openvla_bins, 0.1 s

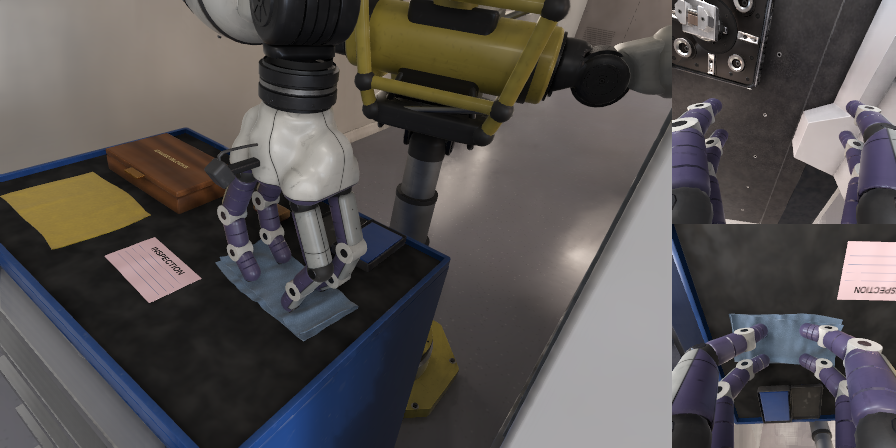R -67 65 615, -11 84 54, -75 -42 51, 51, tips 30 -39 234, 29 38 234, -29 40 234, -29 -39 234. L 868 99 540, -10 84 54, -91 -30 29, 202, tips 29 117 235, 29 -117 234, -29 -117 234, -29 117 234. Camera 417, 10 -84 -54

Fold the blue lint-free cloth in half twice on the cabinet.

129 130 126 128 126 126 20 128 135 125 128 118 124 128 118 124 128 138 124 128 128 128 128 128 128 255 128 128 128 128 128 128 128 128 128 128 128 128
